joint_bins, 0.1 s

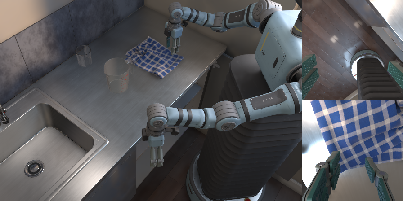R joints 21 42 92 43 -112 -27, 371 -424 1001, 0 0 -100, 47 -88 0, 47. L joints 64 0 42 0 -106 0, 552 212 1056, 0 0 -100, 0 -100 0, 120. Torso joints 485. Camera 675 782 2090, -11 -61 -78, -99 13 4

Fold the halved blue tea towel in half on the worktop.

119 128 135 129 131 120 101 128 128 128 128 128 128 255 128
